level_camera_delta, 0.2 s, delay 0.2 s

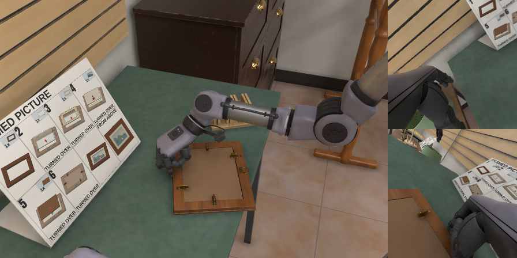R -73 800 807, -15 99 -8, -86 -17 -47, 0, tips 21 44 80, 20 47 124, 5 43 74, -11 40 66, -27 38 60. L -267 678 283, 0 100 0, 94 0 -33, 96, tips 15 12 123, 26 -105 124, 5 -106 125, -16 -106 122, -40 -102 103. Camera 1667, -1 62 78, 100 1 0

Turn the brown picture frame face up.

R502500501500500500500t500500500i500498500m500500500r500500500l500500500 L500500500
